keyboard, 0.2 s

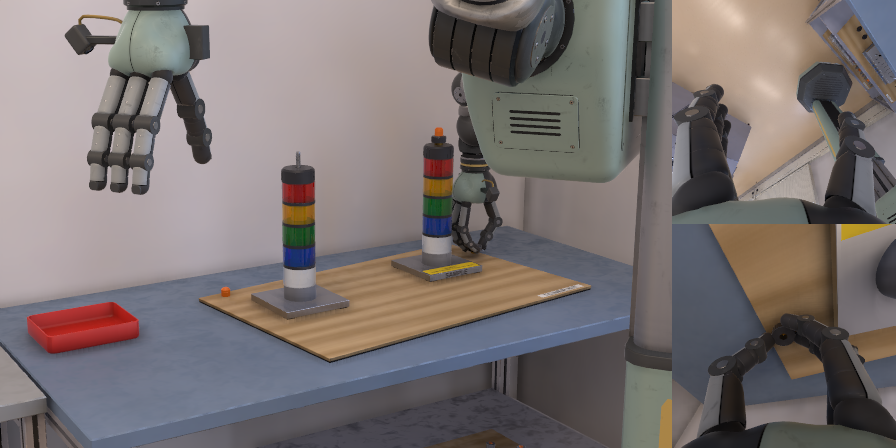R 272 574 2156, 1 100 0, -93 0 -37, 20, tips 0 -19 145, 23 6 146, 0 19 146, -23 81 144. L -169 202 1070, 0 100 0, 40 0 92, 126, tips 0 76 145, 23 -74 147, 0 -74 147, -23 -74 147. Base. Camera 608, 0 24 97, 100 0 0

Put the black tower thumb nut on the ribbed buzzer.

R> a8 r33 w1 q1 x15 index 0 -1 -1
